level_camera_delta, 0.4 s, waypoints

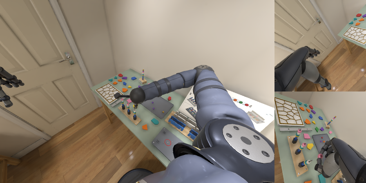R -6 491 390, 0 100 0, 7 0 100, 5, tips 18 32 107, 18 60 108, 6 45 65, -10 42 57, -22 41 52. L -441 228 235, 0 100 0, 51 0 -86, 96, tips 15 12 123, 21 -106 124, 4 -106 125, -13 -107 122, -28 -104 102. Base. Head -31 44. Camera 666, 0 69 73, 100 0 0

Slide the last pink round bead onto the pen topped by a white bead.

R490500488499501500495t500502499i501495498m500499501r500499501l501499501 L501500500 B500500500 E501500
